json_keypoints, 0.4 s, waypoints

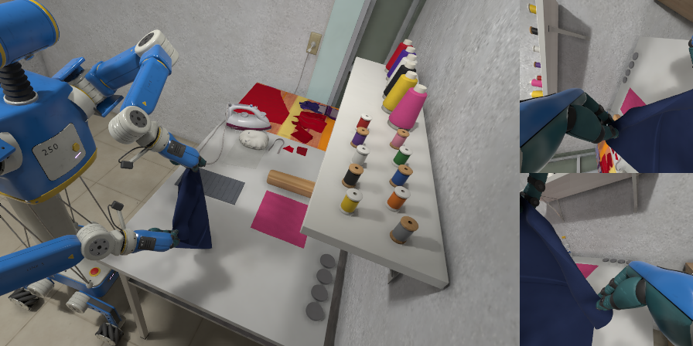R 566 -98 159, 4 74 -67, 100 1 7, 0, tips 14 41 126, 21 53 126, 5 44 124. L 572 25 332, 4 56 -83, -100 -1 -6, 0, tips 17 -37 126, 22 -52 126, 4 -49 125. Base. Camera 844 -543 917, -10 73 -68, 94 29 16
{"right": {"points": [560.9, -186.9, 239.1, 555.7, -97.8, 158.3, 575.7, -97.6, 159.7], "thumb": [14.5, 41.0, 126.0], "index": [20.9, 53.1, 126.4], "middle": [4.7, 43.9, 123.8]}, "left": {"points": [566.5, -42.2, 431.0, 561.7, 25.2, 331.4, 581.6, 25.4, 332.5], "thumb": [16.8, -37.1, 125.8], "index": [21.7, -51.6, 126.0], "middle": [4.2, -49.1, 125.2]}, "base": [0.0, 0.0, 0.000]}

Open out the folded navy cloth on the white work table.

{"right": {"points": [562.5, -187.0, 238.5, 557.3, -97.9, 157.7, 577.3, -97.7, 159.0], "thumb": [16.9, 64.3, 117.8], "index": [19.6, 37.5, 120.6], "middle": [4.9, 41.9, 122.8]}, "left": {"points": [566.6, -42.4, 431.2, 561.8, 24.9, 331.5, 581.8, 25.1, 332.7], "thumb": [17.2, -58.9, 117.9], "index": [19.9, -37.8, 120.5], "middle": [4.5, -44.1, 122.5]}, "base": [0.0, 0.1, 0.000]}
